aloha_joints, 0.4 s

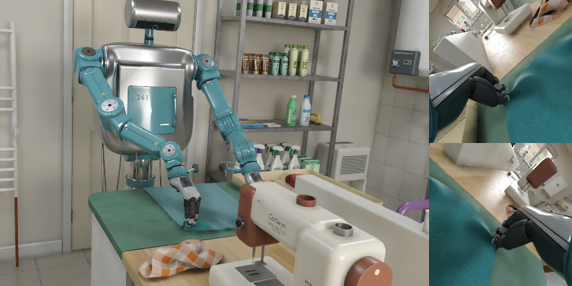R joints 60 -3 -70 35 18 -41 54, 650 -35 885, 13 1 -99, 99 6 13, 0, tips 15 35 125, 21 50 126, 4 51 126. L joints 42 11 -31 58 8 -47 27, 646 195 884, 14 0 -99, -99 -2 -14, 0, tips 16 -35 125, 23 -50 126, 4 -49 125. Torso joints 411. Base. Camera 1829 -558 1417, -88 43 -21, 43 90 7
[0.738, 0.198, -0.543, 1.004, 0.141, -0.820, 0.479, 0.00, 0.016, -0.035, 0.125, 0.023, -0.050, 0.126, 0.004, -0.049, 0.125, 1.051, -0.047, -1.223, 0.616, 0.310, -0.714, 0.947, 0.00, 0.015, 0.035, 0.125, 0.021, 0.050, 0.126, 0.004, 0.051, 0.126, 0.411, 0.000, 0.000, 0.000]

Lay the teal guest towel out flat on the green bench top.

[0.776, 0.185, -0.543, 0.941, 0.155, -0.795, 0.459, 0.00, 0.017, -0.056, 0.118, 0.020, -0.037, 0.120, 0.004, -0.045, 0.123, 1.095, -0.110, -1.269, 0.461, 0.375, -0.631, 0.925, 0.00, 0.017, 0.057, 0.118, 0.020, 0.039, 0.121, 0.005, 0.043, 0.122, 0.410, 0.000, 0.000, 0.000]
